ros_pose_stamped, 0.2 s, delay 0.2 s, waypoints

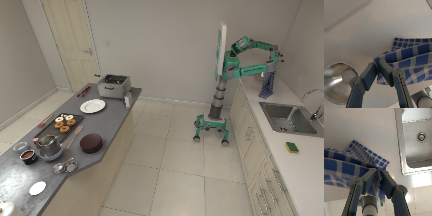R 526 -110 328, 29 -10 -95, -33 -95 0, 6. L 605 117 329, 36 -12 -93, -32 -95 0, 4. Base. Camera -424 -2171 1107, -15 80 -58, 98 19 1
right_pose: {position: {x: 0.5264, y: -0.1105, z: 0.3283}, orientation: {x: 0.974, y: -0.164, z: 0.156, w: 0.026}}
right_gripper: {position: 0.0061}
left_pose: {position: {x: 0.6052, y: 0.1172, z: 0.3291}, orientation: {x: 0.969, y: -0.159, z: 0.188, w: 0.029}}
left_gripper: {position: 0.0036}
base: {forward: 0.0000, left: 0.0000, turn_left: 0.000}

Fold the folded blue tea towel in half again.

right_pose: {position: {x: 0.5593, y: -0.1143, z: 0.3578}, orientation: {x: 0.974, y: -0.129, z: 0.185, w: 0.023}}
right_gripper: {position: 0.0057}
left_pose: {position: {x: 0.6228, y: 0.1185, z: 0.3575}, orientation: {x: 0.970, y: -0.125, z: 0.208, w: 0.025}}
left_gripper: {position: 0.0000}
base: {forward: 0.0000, left: -0.0005, turn_left: 0.000}
